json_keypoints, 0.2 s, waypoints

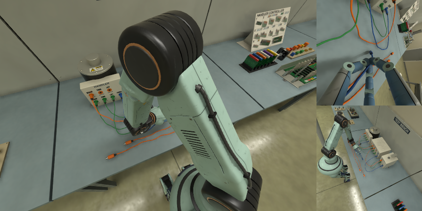R 359 -7 81, 32 -76 -57, -69 -60 41, 0, tips 0 -7 147, 7 2 148, -9 6 149. Base. Head -22 55. Camera 39 183 669, 53 -22 -82, -38 -93 0
{"arm": {"points": [320.4, 84.2, 149.0, 365.9, -0.6, 76.6, 351.9, -12.8, 85.0], "thumb": [0.0, -6.6, 147.2], "index": [6.9, 2.4, 148.0], "middle": [-9.2, 5.6, 148.6]}, "base": [0.0, 0.0, 0.000], "head": [-0.385, 0.961]}

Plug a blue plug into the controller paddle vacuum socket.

{"arm": {"points": [326.7, 95.5, 124.8, 366.7, 8.1, 52.2, 352.2, -3.0, 60.3], "thumb": [0.0, 1.6, 143.6], "index": [-4.3, -3.2, 141.3], "middle": [4.4, -2.9, 141.5]}, "base": [-0.5, -0.1, 0.000]}
